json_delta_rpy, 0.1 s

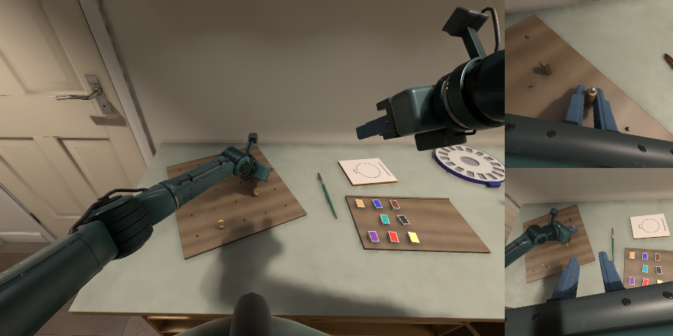R 424 -197 356, 69 19 -70, 26 -96 0, 30. L 684 -39 29, 58 -40 -71, -57 -82 0, 14. Base. Head 0 41. Camera 113 0 547, 75 0 -66, 0 -100 0

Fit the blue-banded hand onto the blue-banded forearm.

{"right": {"position": {"x": 1.5, "y": 5.0, "z": -6.0}, "rotation": {"roll": 0.0, "pitch": 0.0, "yaw": 0.2}}, "left": {"position": {"x": -0.5, "y": 0.0, "z": 8.5}, "grip": 0.00}}
